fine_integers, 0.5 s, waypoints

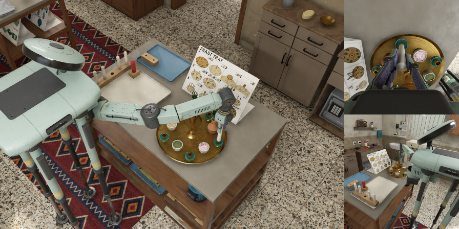R 643 -543 946, 0 0 -100, -99 -15 0, 18. Base. Camera -315 -1086 2377, 46 43 -78, 69 -73 1
64279,-54272,94556,23817,-20463,34,1773,0,0,0

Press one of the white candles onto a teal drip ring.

64310,-54255,93238,23818,-20464,42,964,-2,-14,0
